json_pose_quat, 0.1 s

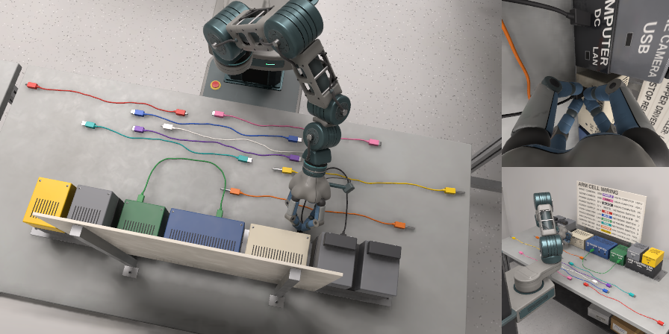R 647 255 60, 72 -1 -69, 48 -71 51, 9, tips 0 -20 156, 9 0 151, 0 8 151, -19 0 156. Base. Camera 927 152 1248, -33 -5 -94, -17 98 1
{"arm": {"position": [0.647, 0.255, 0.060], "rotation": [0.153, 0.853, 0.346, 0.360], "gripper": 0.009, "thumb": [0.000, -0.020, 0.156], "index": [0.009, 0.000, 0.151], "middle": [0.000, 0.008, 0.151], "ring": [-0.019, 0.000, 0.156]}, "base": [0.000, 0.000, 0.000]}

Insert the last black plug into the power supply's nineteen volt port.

{"arm": {"position": [0.651, 0.255, 0.060], "rotation": [0.153, 0.852, 0.345, 0.364], "gripper": 0.000, "thumb": [0.000, 0.004, 0.142], "index": [-0.014, 0.000, 0.134], "middle": [0.000, -0.014, 0.134], "ring": [0.015, 0.000, 0.131]}}
